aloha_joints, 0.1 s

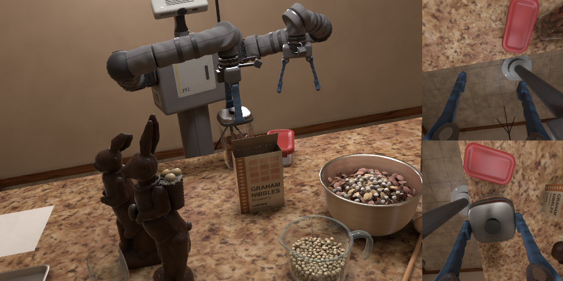R joints 110 19 -90 92 -111 118 -44, 496 -22 195, 0 0 -100, 98 -21 0, 105. L joints 106 55 -82 111 -123 135 -27, 453 270 200, 0 0 -100, -58 -81 0, 124. Camera 1528 -510 645, -84 32 -43, 41 90 -13
[1.853, 0.967, -1.436, 1.940, -2.155, 2.353, -0.476, 1.00, 1.914, 0.329, -1.566, 1.600, -1.939, 2.065, -0.769, 0.85]

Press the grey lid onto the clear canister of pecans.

[1.852, 0.968, -1.435, 1.941, -2.154, 2.352, -0.475, 1.00, 1.912, 0.326, -1.563, 1.599, -1.939, 2.062, -0.765, 0.77]
